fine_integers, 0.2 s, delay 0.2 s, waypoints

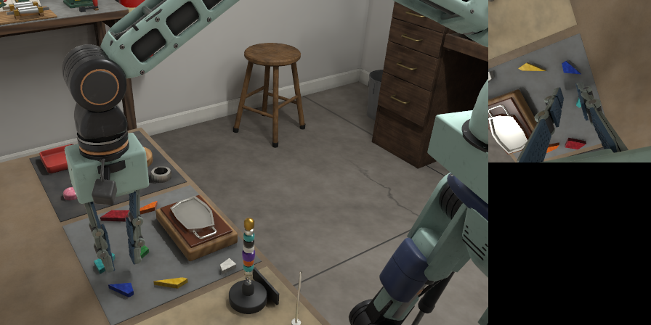R 660 -35 43, 0 0 -100, 98 20 0, 28. Base. Camera 638 557 548, -24 -82 -52, -96 27 1
66029,-3463,4290,19853,24295,34,2783,0,0,0

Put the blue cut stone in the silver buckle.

66161,-98,4212,12425,28811,15,2787,-8,0,0
